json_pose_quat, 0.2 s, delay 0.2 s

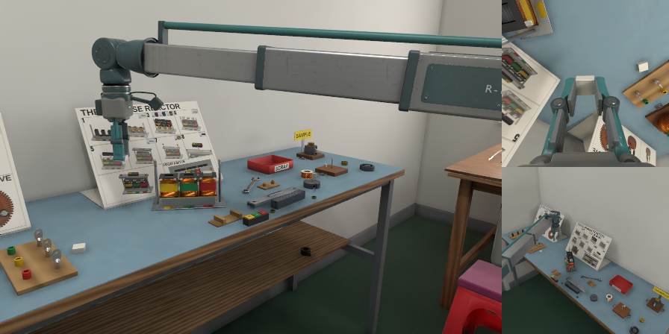R 892 402 181, 0 0 -100, -73 68 0, 23. Base. Camera 43 772 384, 70 -66 -26, -68 -73 1
{"arm": {"position": [0.892, 0.402, 0.181], "rotation": [0.002, -0.400, 0.916, 0.001], "gripper": 0.023}, "base": [0.000, 0.000, 0.000]}

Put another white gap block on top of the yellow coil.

{"arm": {"position": [0.916, 0.297, 0.183], "rotation": [0.004, -0.444, 0.896, -0.003], "gripper": 0.010}}
